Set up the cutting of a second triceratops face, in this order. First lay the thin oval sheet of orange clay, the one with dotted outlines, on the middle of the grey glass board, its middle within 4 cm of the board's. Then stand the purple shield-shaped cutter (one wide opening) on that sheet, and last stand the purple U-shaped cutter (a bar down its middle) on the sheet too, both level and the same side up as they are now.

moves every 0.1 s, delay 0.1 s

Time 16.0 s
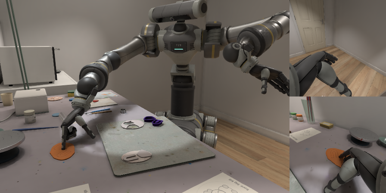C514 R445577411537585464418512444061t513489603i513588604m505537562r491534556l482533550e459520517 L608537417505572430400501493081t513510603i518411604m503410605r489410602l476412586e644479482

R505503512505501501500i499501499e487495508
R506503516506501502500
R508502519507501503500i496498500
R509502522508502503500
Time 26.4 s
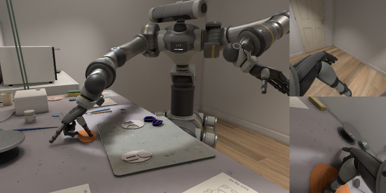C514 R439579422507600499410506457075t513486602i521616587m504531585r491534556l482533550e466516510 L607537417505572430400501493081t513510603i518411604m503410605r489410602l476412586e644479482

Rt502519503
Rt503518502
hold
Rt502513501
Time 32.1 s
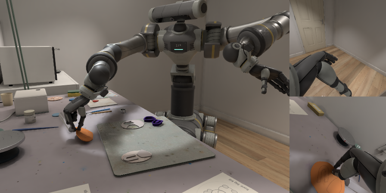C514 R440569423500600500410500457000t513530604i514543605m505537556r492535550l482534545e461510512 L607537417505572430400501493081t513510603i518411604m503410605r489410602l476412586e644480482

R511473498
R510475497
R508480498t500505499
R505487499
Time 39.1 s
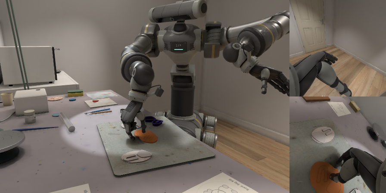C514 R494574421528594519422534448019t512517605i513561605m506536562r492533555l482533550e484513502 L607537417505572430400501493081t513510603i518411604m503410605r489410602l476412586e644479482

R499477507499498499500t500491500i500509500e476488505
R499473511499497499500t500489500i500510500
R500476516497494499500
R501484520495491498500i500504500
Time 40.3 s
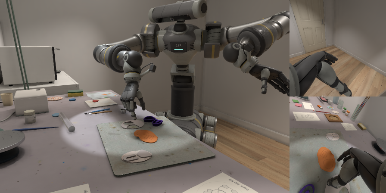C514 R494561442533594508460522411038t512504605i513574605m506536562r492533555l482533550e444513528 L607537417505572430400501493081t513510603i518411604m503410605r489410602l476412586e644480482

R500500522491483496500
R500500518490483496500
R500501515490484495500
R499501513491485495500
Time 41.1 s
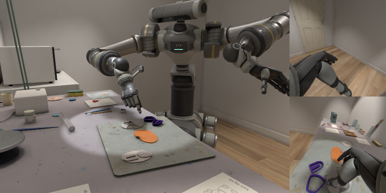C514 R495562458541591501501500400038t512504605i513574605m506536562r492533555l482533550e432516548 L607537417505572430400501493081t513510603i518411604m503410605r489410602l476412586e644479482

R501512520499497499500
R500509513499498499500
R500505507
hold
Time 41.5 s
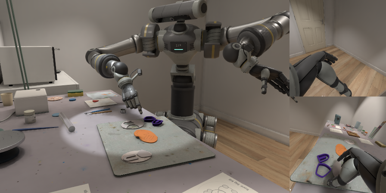C514 R495567465543590501506498400038t512504605i513574605m506536562r492533555l482533550e430517553 L607537417505572430400501493081t513510603i518411604m503410605r489410602l476412586e644479482

R500500500
hold
R501500500i500499500
R506503500t500501500i500498500
R513506500500501500500t501509500i501489500m500500499r500501499l500500499
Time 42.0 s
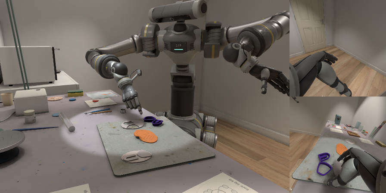C514 R495567465543590501506498400038t512504605i513573605m506536562r492533555l482533550e430518553 L607537417505572430400501493081t513510603i518411604m503410605r489410602l476412586e644479482

R519509501t500501500i500501500m499500500r499500500l500500501
R520512501500502500500i500503500
R516514501m500500501r500500501l500500501
R509515501
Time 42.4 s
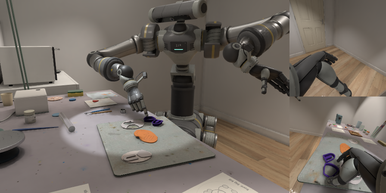C514 R503571466543590500504498400035t512506605i513572606m505536562r491533555l482533550e433523550 L607537417505572430400501493081t513510603i518411604m503410605r489410602l476412586e644480482

R504513500
R501510500
R500505500
R500502500
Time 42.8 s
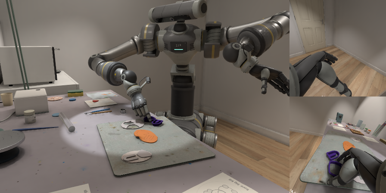C514 R504576466543590500504498400037t512506605i513573606m505536563r492534556l482533550e434525549 L607537417505572430400501493081t513510603i518411604m503410605r489410602l476412586e644479482

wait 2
Rt501502500i500497500
Rt500503500i500496500
Ri500496500
Rt500503500i500496500
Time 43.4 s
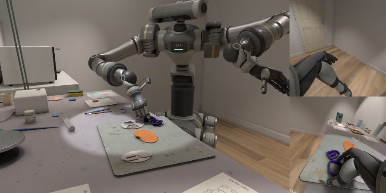C514 R504576466543590500504498400033t513507605i513569606m505536563r492534556l482533550e434525549 L607537417505572430400501493081t513510603i518411604m503410605r489410602l476412586e644480482

Rt500503500i500496500
Rt500503500i500495500
Rt500503500i500495500
Rt500504500i500495500
Ri500495500
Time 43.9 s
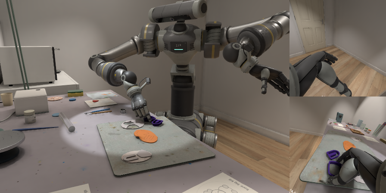C514 R504576466543590500504498400028t513510605i513564606m505536563r492534556l482533550e434525549 L607537417505572430400501493081t513510603i518411604m503410605r489410602l476412586e644480482

Rt499500500i499497500
Rt499504499i500495499m500500499r500500499l500500499
Rt500509499i501491498m500500497r500500497l501500498
Rt500510499
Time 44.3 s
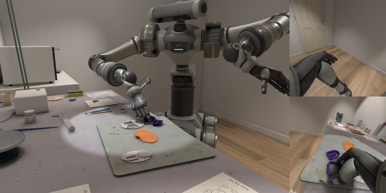C514 R504576466543590500504498400026t513511605i512561605m505536562r492534555l482533550e434525549 L607537417505572430400501493081t513510603i518411604m503410605r489410602l476412586e644479482

Rt500511499i501491498m500500497l501500498
Rt500507499i500494499m500500497r500500498l500500498
R500499500t500505500i500496500r500500498l500500498
R500494499m500500498r500500498
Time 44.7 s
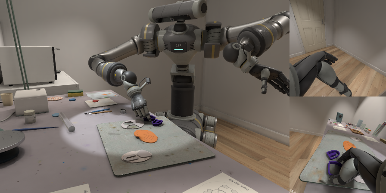C514 R504576466543590500504498400024t513512604i512560605m505537558r492534552l482533547e434525549 L607537417505572430400501493081t513510603i518411604m503410605r489410602l476412586e644479482

R499488497r500501499l500501499
R499481493
R497477488500499500500e499485490
R495480476500498500500
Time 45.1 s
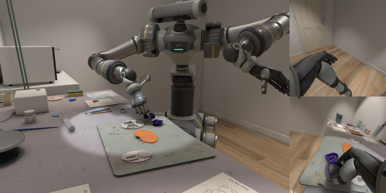C514 R504570464543590500504498400024t513512605i512561606m505537557r492534551l482534546e434521547 L607537417505572430400501493081t513510603i518411604m503410605r489410602l476412586e644480482

R493486464500497500500
R492493457500497500500
R492499456500497500500
R492503460500498500500
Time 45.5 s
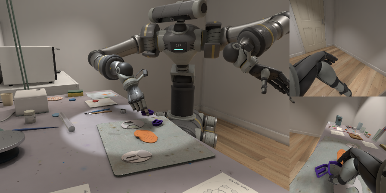C514 R501565449543590502508498400024t513512605i512561606m505537557r492535551l482534546e439519536 L607537417505572430400501493081t513510603i518411604m503410605r489410602l476412586e644480482

R493507466500498500500i501494499
R494509473t500506499i501493498r500500499l500500499e515502482
R496511480t500507499i501492498m500501499e513502486
R497509486i501494499m500501498r499501498
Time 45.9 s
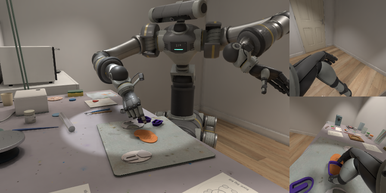C514 R498568435543590503511499401024t513512605i513560605m505537557r492535550l482534546e446520528 L607537417505572430400501493081t513510603i518411604m503410605r489410602l476412586e644480482

R499508491t500505500i500496500m500500499r499501499
R499504495m500500501
Ri501495499r500500501l500500501
R499500500m500500501
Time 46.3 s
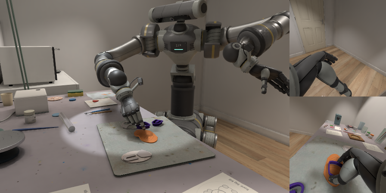C514 R498571432543590503510498401024t513512605i512561606m505537556r491535549l482534545e448521526 L607537417505572430400501493081t513510603i518411604m503410605r489410602l476412586e644480482

hold
R500502500
R500505500
R500509501
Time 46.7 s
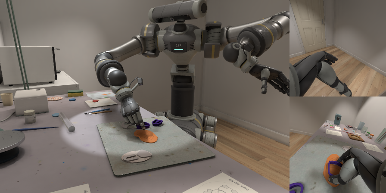C514 R497571432543590503510498401024t513512605i513561605m505537557r491535550l482534546e448522526 L607537417505572430400501493081t513510603i518411604m503410605r489410602l476412586e644480482

R499510501
R500509500
R500507500
R500505500
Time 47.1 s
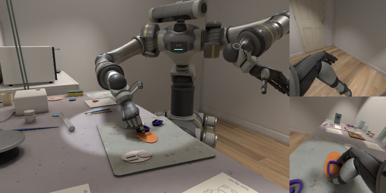C514 R497575432543590503510498401024t513512605i513561605m505537557r491535550l482534546e449524526 L607537417505572430400501493081t513510603i518411604m503410605r489410602l476412586e644480482

hold
hold
hold
R500501500
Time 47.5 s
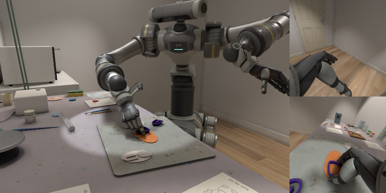C514 R497576432543590503510498401025t513512605i513560605m505537557r491535550l482534546e449524526 L607537417505572430400501493081t513510603i518411604m503410605r489410602l476412586e644480482

Rm500500501
Rt500502500i499500500m500500502r500500501l501500501
Rt500496500i500508501m500499504r500500502l501499502
Rt500493500i500513500m500500504r500499505l500499503
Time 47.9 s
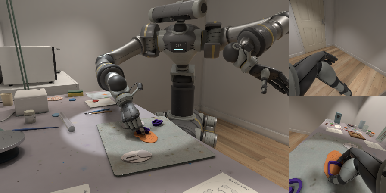C514 R497576432543590503510498401025t513512605i513562605m505537558r491535551l482534546e449524526 L607537417505572430400501493081t513510603i518411604m503410605r489410602l476412586e644480482

Rt499492500i500513500m500500504r500498503l500499502
Rt499492499i500511499r500499503
Rt499494499i500504499l500500501
Ri500501500
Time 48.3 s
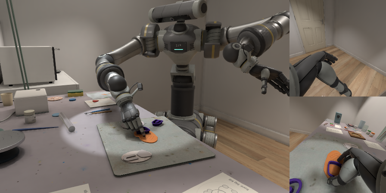C514 R497576432543590503510498401038t513505605i513574605m505537562r492533555l482533549e449524526 L607537417505572430400501493081t513510603i518411604m503410605r489410602l476412586e644480482

Rt500501500
Ri500499500
Ri500499500
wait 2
R500494501499500501500
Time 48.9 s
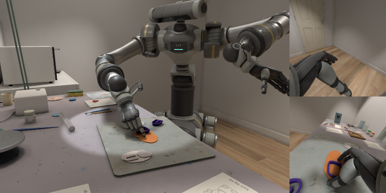C514 R497576432543590503510498401039t513504604i513574605m505537563r492534556l482533550e449524526 L607537417505572430400501493081t513510603i518411604m503410605r489410602l476412586e644480482

R501487501499499501500
R502478502499498501500
R503473504499498502500
R505473508498496504500
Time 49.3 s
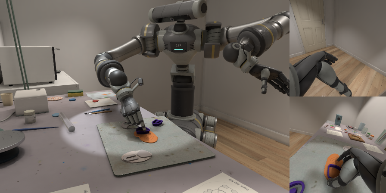C514 R498568433541591502512497401039t513504604i513574605m505537563r492534556l482533550e447520527 L607537417505572430400501493081t513510603i518411604m503410605r489410602l476412586e644480482

R508477511496493506500e491484504
R507486511495490509500
R506493508493488511500
R506498507493487511500
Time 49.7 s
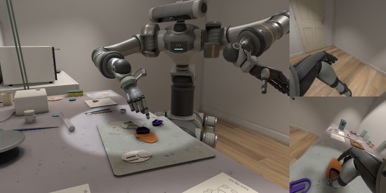C514 R500561437529596500526492404039t513504604i513574605m505537563r492534556l482533550e444515528 L607537417505572430400501493081t513510603i518411604m503410605r489410602l476412586e644479482

R506498508493487511500
R507498509493487511500
R507499509492487512500
R507500509492487512500
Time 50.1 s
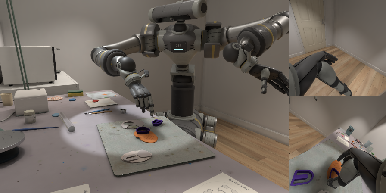C514 R503561440513599493546488412039t513504604i513574605m505537563r491534556l482533550e443514529 L607537417505572430400501493081t513510603i518411604m503410605r489410602l476412586e644479482

R507500509493487511500
R506500509493488511500
R506500509493488511500
R505501508493487512500e498493500
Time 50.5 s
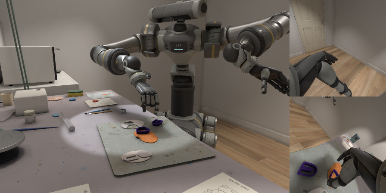C514 R505561444498599483563488423039t513504604i513574605m505537563r492534556l482533550e442512529 L607537417505572430400501493081t513510603i518411604m503410605r489410602l476412586e644479482

R505501507493487512500
R505500507493488511500
R505501508493488510500
R506501509494489509500
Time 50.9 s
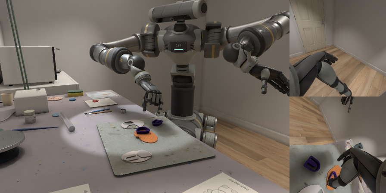C514 R506561446487596473576492435039t513504604i513574605m505537563r491534556l482533550e442511529 L607537417505572430400501493081t513510603i518411604m503410605r489410602l476412586e644479482

R507501510495491508500
R510502515496494506500
R512504519497496504500
R511505517498497503500
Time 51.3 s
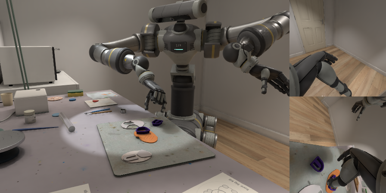C514 R511562452481591464584496446039t513504604i513574605m505537563r491534556l482533550e441511531 L607537417505572430400501493081t513510603i518411604m503410605r489410602l476412586e644479482

R508504512499497502500
R504502507
hold
hold
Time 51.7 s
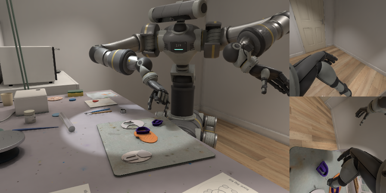C514 R513563456480591463585497448039t513504604i513574605m505537563r491534556l482533550e441512531 L607537417505572430400501493081t513510603i518411604m503410605r489410602l476412586e644479482

hold
R500507499t500504500i500496500
R499513498t500505500i500495500l501500500
R499519498t501518499i501483499m500500498r500500498l501500499e503506499
R499521498t500501500i500498500m500500499r501500500l501500500
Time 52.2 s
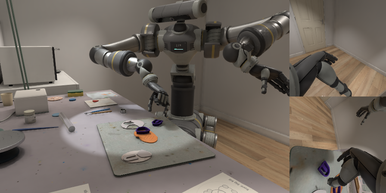C514 R512566455480591463585498448033t513508604i513570605m505537563r492534556l482533550e441514531 L607537417505572430400501493081t513510603i518411604m503410605r489410602l476412586e644479482

R499520498t500498500m499500500r500500501
R500518499i499507500m500500501r500500501l500500501
R500513500
R500508500
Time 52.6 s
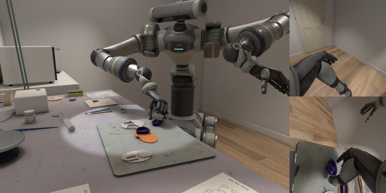C514 R512575455480591463585498448031t513509604i513569605m505537562r492534556l482533550e443518531 L607537417505572430400501493081t513510603i518411604m503410605r489410602l476412586e644479482

R500504500
hold
hold
hold
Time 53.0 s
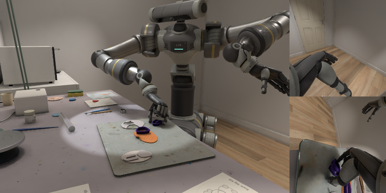C514 R512576455480591463585497448032t513509604i512569605m505537562r492534556l482533550e443519532 L607537417505572430400501493081t513510603i518411604m503410605r489410602l476412586e644479482

Rt500505500i500496500
Rt500506500i500495500
Rt500506500i500495500
Rt500504500i500495500
Rt500504500i500495500
Ri500495500
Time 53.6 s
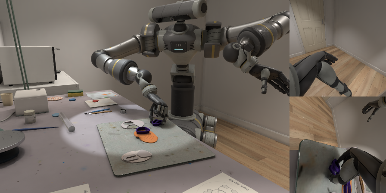C514 R512576455480591463585497448023t513515604i512564605m505537562r492534556l482533550e443519532 L607537417505572430400501493081t513510603i518411604m503410605r489410602l476412586e644479482

Rt500504500i500496500
Ri500496500
Rt500499500i500499500
Rt500504499i501495499m500500499r500500499l500500499
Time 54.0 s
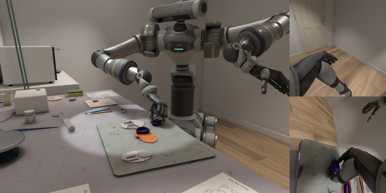C514 R512576455480591463585497448018t513518604i512560605m505537562r492534556l482533550e443519532 L607537417505572430400501493081t513510603i518411604m503410605r489410602l476412586e644479482

Rt500506499i501494499m500500497r500500497l500500498
Rt500504499i500497499
Rt500504500i500497500m500500497l500500498
R500497500m500500498r500500498
